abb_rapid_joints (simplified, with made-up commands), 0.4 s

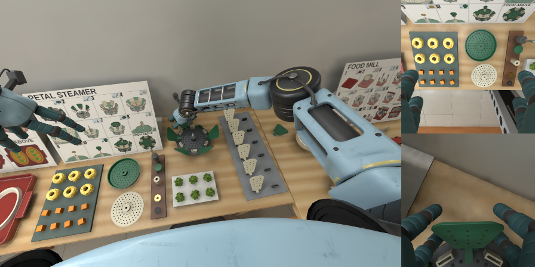R joints 84 9 -117 70 -109 43 -39, 580 12 56, 39 18 -90, 42 -91 0, 59, tips 18 -38 131, 19 37 131, -19 38 131, -19 -38 131. L joints 101 82 -82 124 -78 105 -46, 368 323 322, 0 0 -100, 0 -100 0, 112, tips 19 66 131, 19 -66 131, -19 -66 131, -19 66 131. Torso joints 774. Base. Head -9 57. Camera 123 -9 640, 53 -8 -84, -15 -99 0
T_ROB_R: MoveAbsJ [83.5,8.9,-116.7,70.4,-109.1,43.2,-38.6], v10, fine, tool0;
T_ROB_R: g_MoveTo 58.9;
T_ROB_R: Set_thumb [18.4,-37.9,131.3];
T_ROB_R: Set_index [18.6,37.3,131.4];
T_ROB_R: Set_middle [-18.6,37.6,130.9];
T_ROB_R: Set_ring [-18.6,-37.6,131.2];
T_ROB_L: MoveAbsJ [101.3,81.9,-81.9,123.9,-77.7,105.0,-46.2], v10, fine, tool0;
T_ROB_L: g_MoveTo 111.7;
T_ROB_L: Set_thumb [18.6,66.1,131.0];
T_ROB_L: Set_index [18.6,-66.1,131.0];
T_ROB_L: Set_middle [-18.6,-66.1,131.0];
T_ROB_L: Set_ring [-18.6,66.2,131.0];
Set_torso [773.8];
Set_base [0.0,0.0,0.0];
Set_head [-8.7,57.2];

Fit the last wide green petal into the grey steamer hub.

T_ROB_R: MoveAbsJ [90.7,13.0,-113.8,78.9,-106.1,49.8,-35.8], v150, fine, tool0;
T_ROB_R: g_MoveTo 59.3;
T_ROB_R: Set_thumb [18.4,-37.6,131.3];
T_ROB_R: Set_index [18.6,37.7,131.4];
T_ROB_R: Set_middle [-18.6,38.3,130.8];
T_ROB_R: Set_ring [-18.6,-38.4,131.2];
Set_base [-0.1,0.2,0.0];
Set_head [-8.6,57.2];
